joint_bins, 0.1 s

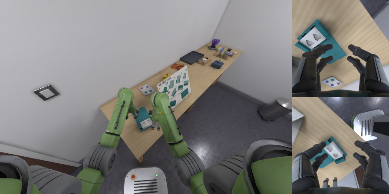R joints -17 -32 80 67 115 154 -38, 419 -94 137, 0 0 -100, -98 18 0, 72, tips 18 -44 146, 18 44 146, -18 44 147, -18 -44 147. L joints -16 -21 85 43 45 -128 -41, 497 83 123, 8 -2 -100, 20 98 0, 39, tips 18 27 147, 18 -28 147, -18 -28 147, -18 28 147. Torso joints 733. Base. Head -3 49. Camera 110 -4 777, 65 -4 -76, -6 -100 0

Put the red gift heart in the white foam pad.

128 128 128 128 128 128 128 146 128 128 128 128 128 128 128 128 128 128 128 128 128 128 128 128 128 128 128 79 128 128 128 128 128 128 128 128 128 128 128 128 128 128 130 126 128 128
